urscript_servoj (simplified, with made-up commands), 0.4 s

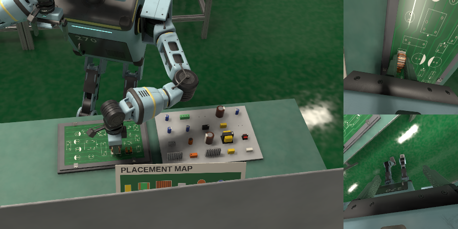R joints 129 27 -51 129 -51 115 -65, 269 -129 1149, 0 0 -100, 0 -100 0, 110. L joints 107 35 -77 86 -99 97 -20, 571 205 907, 0 0 -100, -94 -35 0, 17. Torso joints 399. Base. Camera 1500 529 2267, -64 -8 -76, -19 98 6
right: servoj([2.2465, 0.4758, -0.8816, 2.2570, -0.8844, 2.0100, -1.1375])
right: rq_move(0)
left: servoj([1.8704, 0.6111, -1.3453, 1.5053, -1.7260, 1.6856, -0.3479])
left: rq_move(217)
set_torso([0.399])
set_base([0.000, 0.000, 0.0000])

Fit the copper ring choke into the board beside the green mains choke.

left: servoj([1.8536, 0.6110, -1.3521, 1.5028, -1.7385, 1.6672, -0.3505])
left: rq_move(254)
set_base([0.000, 0.000, 0.0001])
